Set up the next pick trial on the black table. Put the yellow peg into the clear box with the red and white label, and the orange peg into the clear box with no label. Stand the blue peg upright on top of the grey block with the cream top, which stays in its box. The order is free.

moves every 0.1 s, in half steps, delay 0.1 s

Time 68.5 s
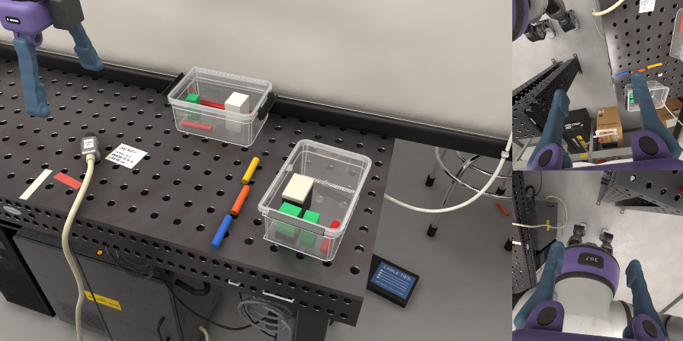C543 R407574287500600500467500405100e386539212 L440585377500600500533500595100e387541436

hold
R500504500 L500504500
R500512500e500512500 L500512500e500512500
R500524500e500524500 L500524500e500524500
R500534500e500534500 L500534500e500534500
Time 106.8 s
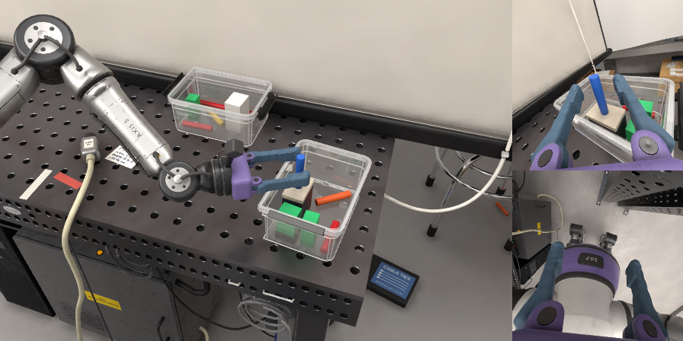C543 R407619287500600500467500405100e386584212 L523640401598500519519499402050e412599430

L486494497
L476488494
L467482494
L459474492
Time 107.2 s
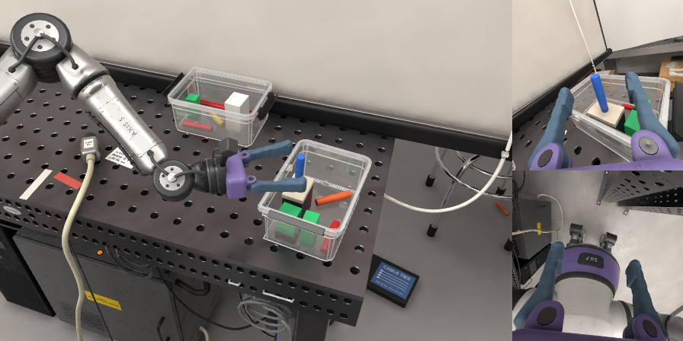C543 R407619287500600500467500405100e386584212 L519638400598500519519499402090e408598433

L454466490
L454462490
L457458491
L459456492
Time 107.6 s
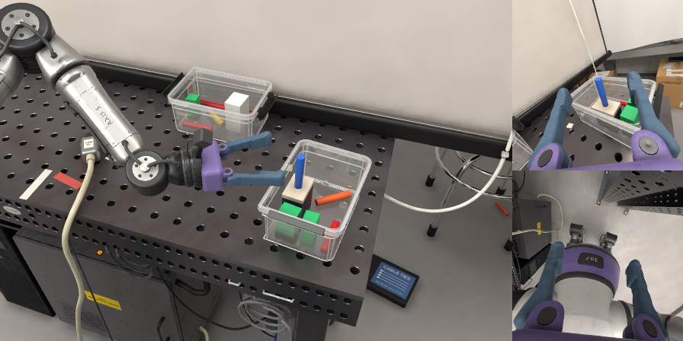C543 R407619287500600500467500405100e386584212 L509631398598500518518499402090e399593435

L459458492
L467464494
L475472496e473468491
L483482498
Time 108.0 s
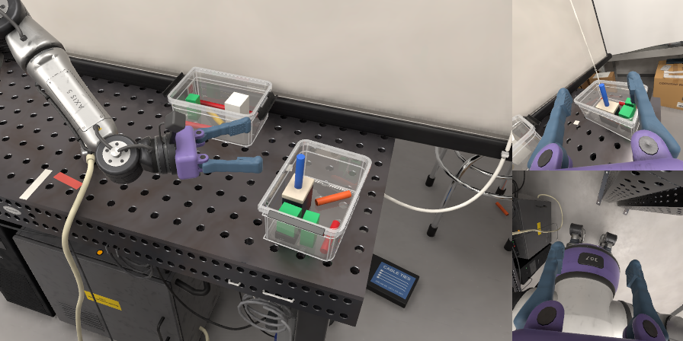C543 R407619287500600500467500405100e386584212 L501623397598500518518499402090e393587434

L490490497
hold
L500498500
hold
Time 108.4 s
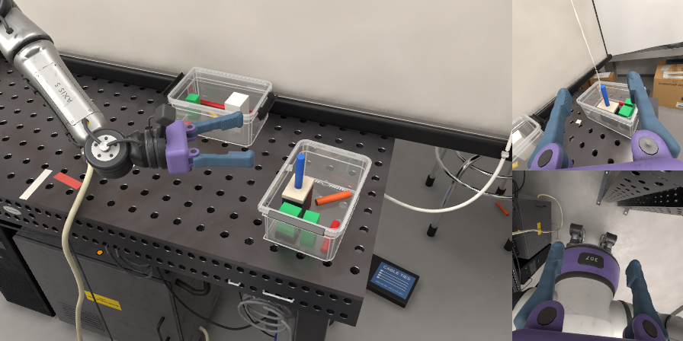C543 R407619287500600500467500405100e386584212 L498620396598500519519499402090e391584433

hold
hold
hold
hold
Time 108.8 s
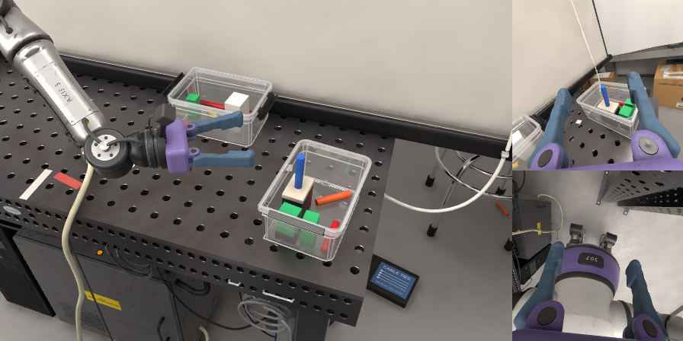C543 R407619287500600500467500405100e386584212 L498620397598500519519499402090e390584433

hold
hold
hold
hold
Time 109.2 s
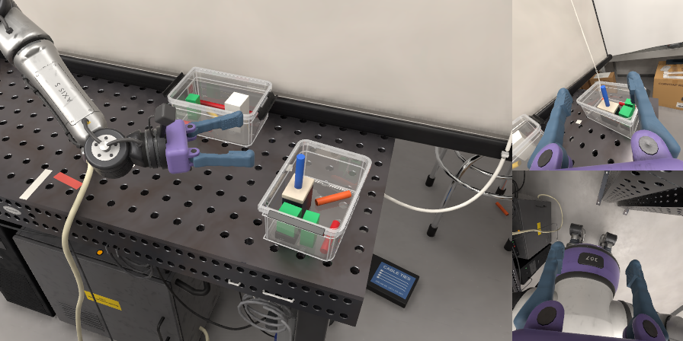C543 R407619287500600500467500405100e386584212 L499620397598500519519499402090e390584433

done
